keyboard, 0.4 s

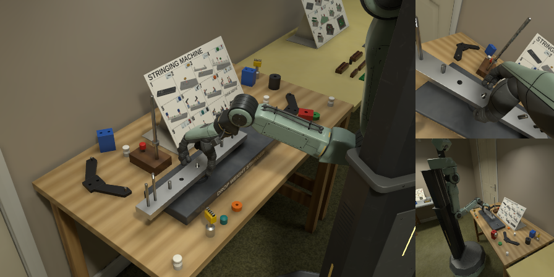R -27 808 962, -6 100 -6, -79 -1 61, 69, tips 19 12 149, 30 100 150, 8 100 150, -13 48 79. Base. Camera 895, 0 59 81, 100 -1 0

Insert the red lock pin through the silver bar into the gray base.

> r4 j1 x1
